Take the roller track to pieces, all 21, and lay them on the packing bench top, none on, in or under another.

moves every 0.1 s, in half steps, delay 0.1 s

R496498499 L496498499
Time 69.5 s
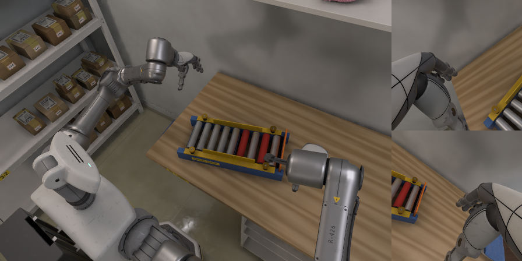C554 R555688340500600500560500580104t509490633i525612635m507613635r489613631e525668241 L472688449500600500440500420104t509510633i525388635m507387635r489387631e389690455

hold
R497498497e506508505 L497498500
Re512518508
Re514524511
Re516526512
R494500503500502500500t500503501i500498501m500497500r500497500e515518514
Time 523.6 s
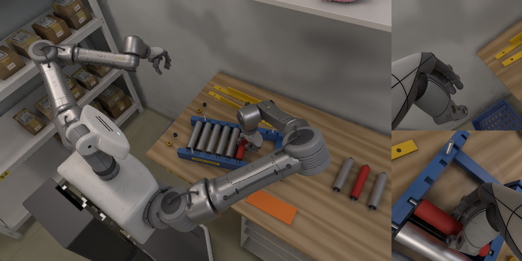C554 R522761413449585517580553474026t515529634i525571635m507571635r489544567e553661340 L434720504500600500439500420030t515473634i526426635m507426635r489457571e331656466

R499488499t502527491r500501497
R499482499t502527491r500501497
R500476497t502527491m500487495
R500472497t502527491r500501498
R501464496t502527491
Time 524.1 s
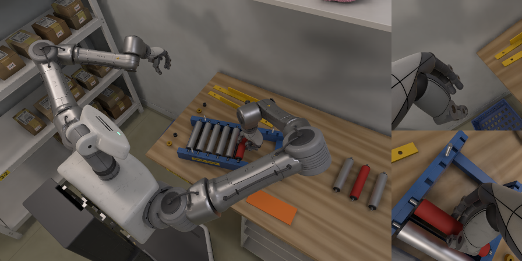C554 R522757412449585517580553474026t515529634i525572635m507571635r489545562e553659339 L434720504500600500439500420030t515473634i526426635m507426635r489457571e331656465

R504454496t501527491r500501499
R518450492498502496500t501527491
R539456485497504492500t501527491
R562466478497506489500t501527491
R578474472495506487500t501527491
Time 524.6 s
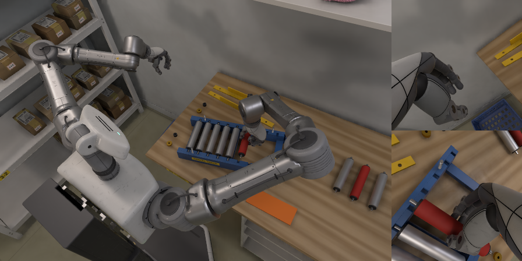C554 R528746410453587517582550471026t515529634i525571635m507571635r489546560e552654332 L434720504500600500439500420030t515473634i526426635m507426635r489457571e331656466

R587484469492508485500t501527491e499488475
R590490469494510483500t501527491
R590496469492510482500t501527491
R591500468491510483500t501527491
R591504468491510483500t501527491
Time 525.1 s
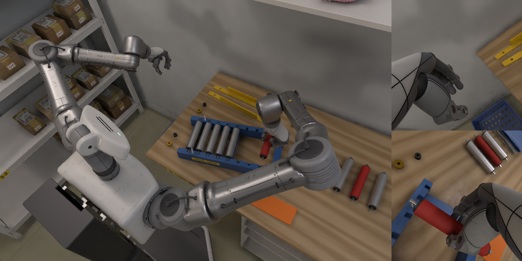C554 R549744403465593515585538463026t515529634i525571635m507571635r489546560e553653326 L434720504500600500439500420030t515473634i526426635m507426635r489457571e331657465

R591504470491510483500t501527491e500502503
R591504470491512483500t501527491
R590502472492512482500t500527491
R591504470491510480500t500527491
R594508470490510482500t500527491
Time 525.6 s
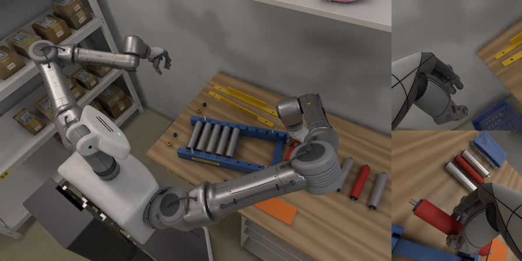C554 R574745395480597510585523452026t515529634i525571635m507571635r489546560e553654324 L434720504500600500439500420030t515473634i526426635m507426635r489457571e331657465

R594508470491512483500t500527491
R594506468492512482500t500527491
R585510468492510482500t500527491e502516521
R573520472492508485500t500527491
R553536481494506489500t500527491
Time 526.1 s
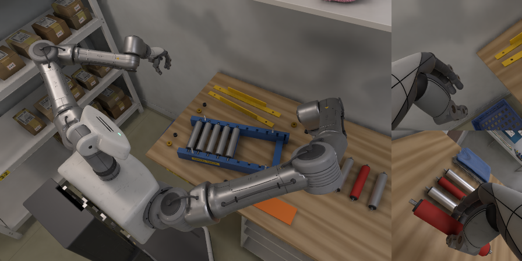C554 R601749386496600502581505442026t515529634i525571635m507571635r489546560e554659327 L434720504500600500439500420030t515473634i526426635m507426635r489457571e331657465

R531554491t500527491
R513564498t500527491
R503564497500500497500t500527491
R499554499t500527491i499486496
R497538497t499527491
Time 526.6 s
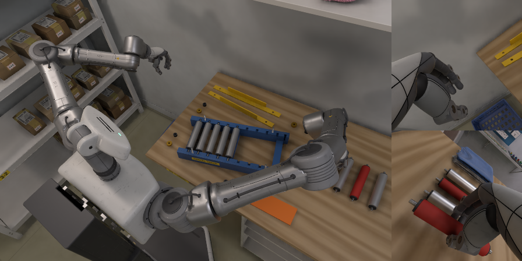C554 R608762384499600500580501440026t515529634i525571635m507571635r489546560e556666332 L434720504500600500439500420030t515473634i526426635m507426635r489457571e331657465

R496522499t499527491
R497514497t499527491
R499508499t499527491m499488496
R500504497t499527491
Rt499527491
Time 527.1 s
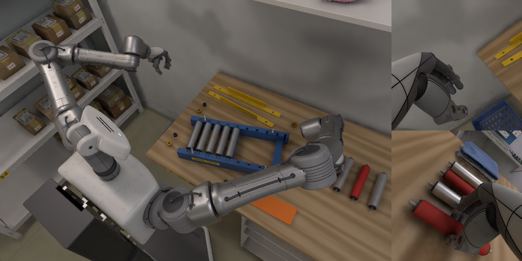C554 R608770384499600500580500440026t515529634i526571635m507571635r489546560e557670334 L434719504500600500439500420030t515473634i526426635m507426635r489457571e331657465

Rt499527491
R499498499t499527491
Rt499527491
Rt499527491
Rt499514496i499493498m500494498
Rt500499500i500499500m500499500
Ri500501500m500501500
hold
Rt500501500i500501500m500501500
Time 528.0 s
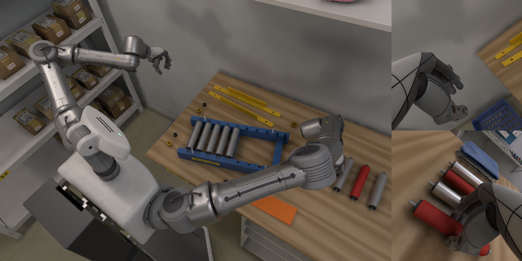C554 R608770384500600500580500440029t515527634i526572635m507572635r489546560e557670334 L434719504500600500439500420030t515473634i526426635m507426635r489457571e331657465

Rt500499500i500501500m500501500
Rt499496500i500505500m500505500r500500501
Rt499494500i500506500m500506500r500498505
Rt499496500r500497507
Rt500499500r500498507
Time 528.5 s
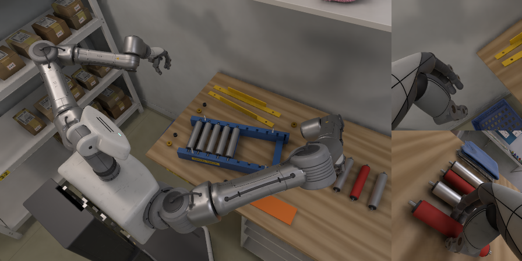C554 R608770384499600500580500440038t514523634i526577635m507577635r489545562e557670334 L434720504500600500439500420030t515473634i526426635m507426635r489457571e331657465

Rr500500505
Rr500500503
Rr500500502
hold
hold
R500494497
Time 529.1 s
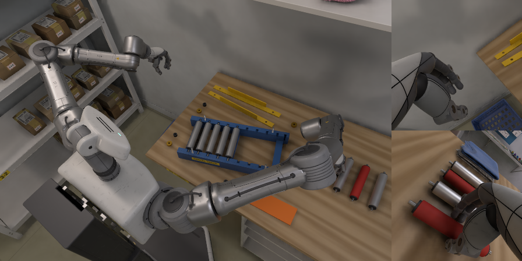C554 R608770384499600500580500440041t514522634i526579636m507579635r489543571e557670334 L434719504500600500439500420030t515473634i526426635m507426635r489457571e331657465

R500488497
R499480499
R499470499
R500456497
R501442499e494470495
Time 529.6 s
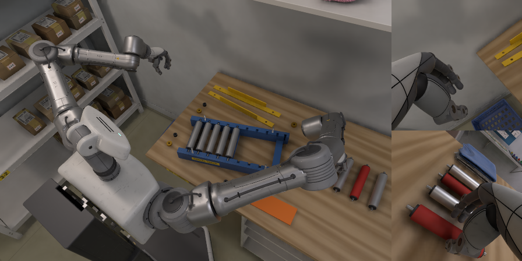C554 R608765384500600500580500441041t514522634i526579636m507579635r489543571e556668332 L434720504500600500439500420030t515473634i526426635m507426635r489457571e331657465

R497428500
R490418502
R472428506502498504500
R451446511504494507500
R430470519506492511500
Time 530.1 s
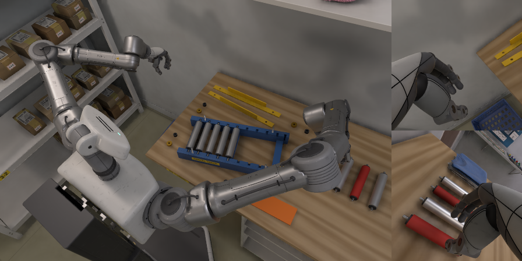C554 R603746386497600502582503442041t514522634i526579636m507579635r489543571e554657326 L434720504500600500439500420030t515473634i526426635m507426635r489457571e331656465

R417486524508492515500
R410494528508490518500
R407496528506490517500e494490503
R406494530508490518500
R405494531508490518500
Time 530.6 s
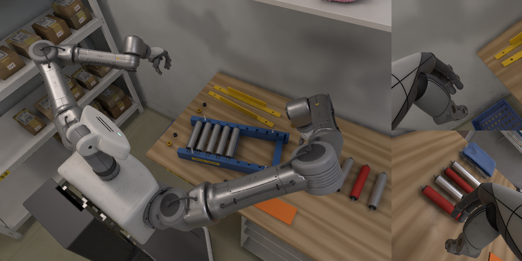C554 R582744392485599507585516449041t514522634i526579636m507579635r489543571e553654324 L434720504500600500439500420030t515473634i526426635m507426635r489457571e331657465

R405496531509490517500
R406500530509490517500
R405500528508490518500e498498517
R405500528508490518500
R403498530509490517500
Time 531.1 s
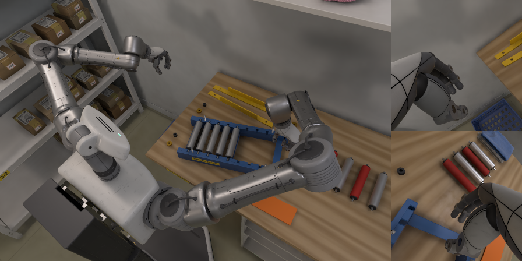C554 R557744401470595512585532459041t514522634i526579636m507579635r489543571e552652325 L434719504500600500439500420030t515473634i526426635m507426635r489457571e331657465

R406498530509490517500
R407496528508490518500e495502526
R409498530509490520500
R413500528509492517500
R419506525508492515500
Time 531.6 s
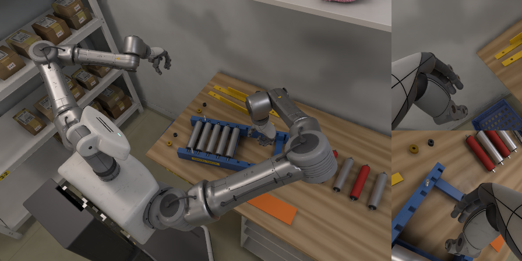C554 R532743409456588516583547469041t514522634i526579636m507579635r489543571e551652331 L434720504500600500439500420030t515473634i526426635m507426635r489457571e331657465

R433518519506494511500
R450530516504496507500
R462538511e497514538
R473536508
R483528503
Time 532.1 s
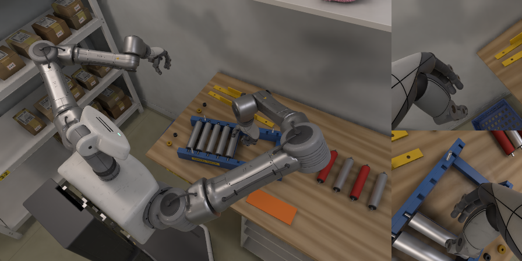C554 R517750415450585517581553474041t514522634i526579636m507579635r489543571e551656341 L434719504500600500439500420030t515473634i526426635m507426635r489457571e331657465

R489520500
R494508500
hold
hold
R499502499
R496508499
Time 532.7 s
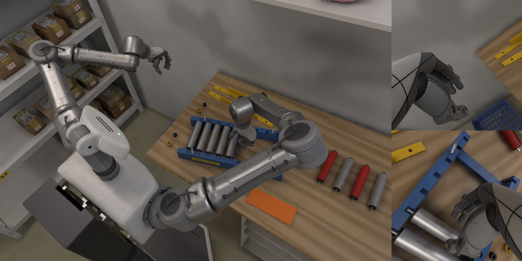C554 R515753415450585517581553474041t514522634i526579636m507579635r489543571e551657343 L434720504500600500439500420030t515473634i526426635m507426635r489457571e331657465

R489516500
R486522500
R484526502
R484524502
R487516502
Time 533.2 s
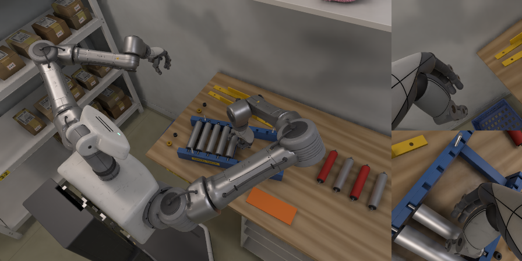C554 R513758416450585517581553474041t514522634i526579636m507579635r489543571e550659346 L434720504500600500439500420030t515473634i526426635m507426635r489457571e331657465

R493510499
hold
hold
hold
R499498499t501503500i499496500m500496500
Rt501505500i499494500m500495500
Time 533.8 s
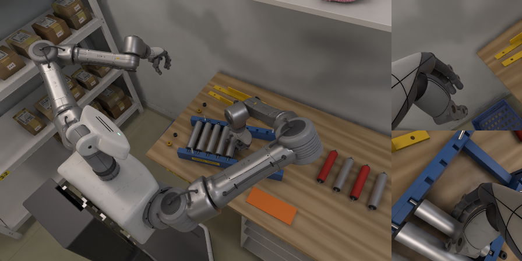C554 R511761416450585517581553474041t514522634i526579636m507579635r489543571e550661348 L434720504500600500439500420030t515473634i526426635m507426635r489457571e331657465

Rm500495500
Rt501504500i500495500m500495500
Rt501503500i500495500m500495500
Rt500501500i500499500m500499500
Rt501509498i499495498m500495498r500500499
Rt502520494i499490497m500491496r500500497
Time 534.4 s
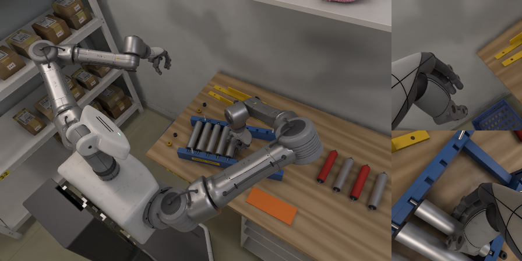C554 R511761416450585517581553474029t515527634i525573636m507573636r489543571e550661348 L434720504500600500439500420030t515473634i526426635m507426635r489457571e331657465

Rt503528490i498485495m499486494
Rt502526491r500500497
Rt502526492i498485496m499486495r500500497
R500496497t502526492r500500497
R500494497t502526491r500500497
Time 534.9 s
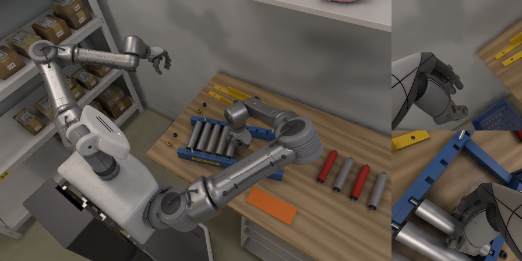C554 R511761416450585517581553474026t515530634i525572635m507572635r489543566e550661348 L434720504500600500439500420030t515473634i526426635m507426635r489457571e331657465

R500488497t502527491r500501497
R500482497t502527491r500501497
R500474497t502526491
R501466496t502526491r500501498
R504458496t502526491
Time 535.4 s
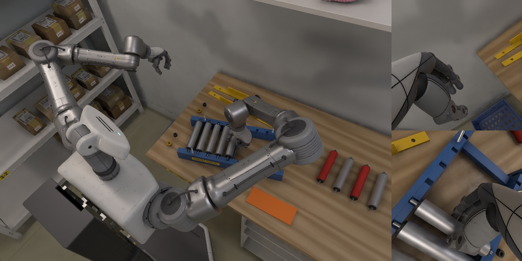C554 R511757416450585517581553474026t515530634i525572636m507572635r489545562e550658346 L434720504500600500439500420030t515473634i526426635m507426635r489457571e331657465

R508452494499500499500t502527491r500501499e495474487
R524452492498502496500t502527491r499501499
R548458487497506492500t502526491
R569468480495508487500t502527491r500501500
R584476475492508485500t502527491
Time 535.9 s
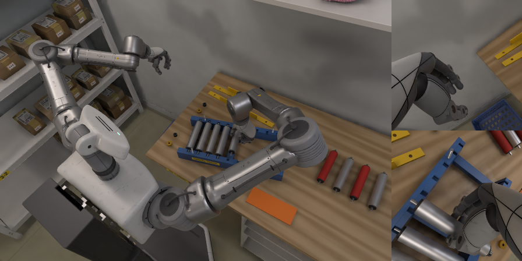C554 R518746414454587517582549471026t515529634i525572636m507571635r489546560e550652339 L434720504500600500439500420030t515473634i526426635m507426635r489457571e331656465

R594484473492508482500t502527491
R598492474492510482500t501527491e501492482
R598500474492512482500t501527491
R595506472490512482500t501527491
R595508472490512482500t501527491
